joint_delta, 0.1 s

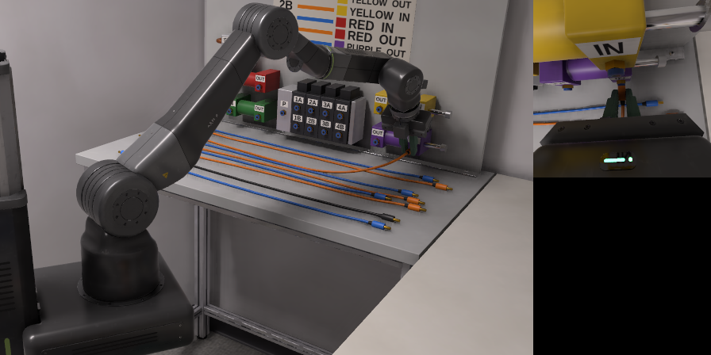R joints -13 56 43 12 54 -25, 820 148 66, 41 27 -87, 55 -83 0, 12. Torso joints 366. Base. Camera -149 -1106 565, 39 85 -36, 91 -41 4

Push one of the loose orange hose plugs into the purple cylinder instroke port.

R502495509508488493515 B500500500
